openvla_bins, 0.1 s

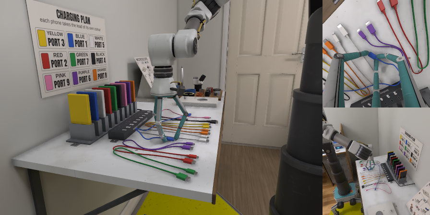R 15 101 703, 4 97 25, -99 7 -11, 21, tips 0 -34 199, 7 4 200, -7 4 200. Base. Camera 286, -2 -97 -25

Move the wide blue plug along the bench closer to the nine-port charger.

128 128 128 128 128 128 26 128 128 128 128 128 128 129 127 128 128 128 128
